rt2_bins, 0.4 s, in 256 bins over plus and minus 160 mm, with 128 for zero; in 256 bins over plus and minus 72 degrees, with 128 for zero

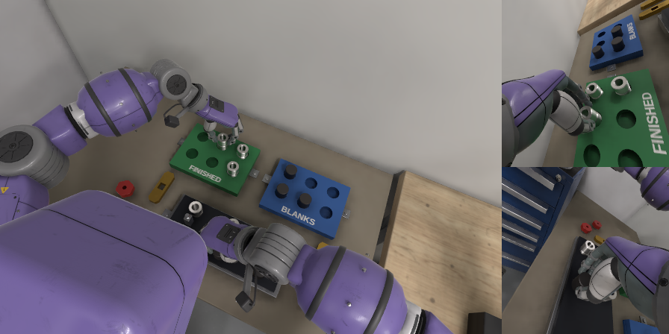R 390 0 60, 0 1 -100, 17 98 1, 23, tips 15 27 124, 24 64 125, 6 66 125, -10 42 56. L 654 127 54, 0 0 -100, -47 88 0, 22, tips 15 -27 124, 24 -63 126, 6 -65 125, -10 -43 55. Camera 262 -84 709, 46 15 -87, 42 -91 7

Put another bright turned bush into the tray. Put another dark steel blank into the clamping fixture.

0 128 128 124 128 128 128 234 128 128 128 128 128 128 128 128 128 128 128 128 128 128 128 128 128 128 236 128 128 128 128 128 128 128 128 128 128 128 128
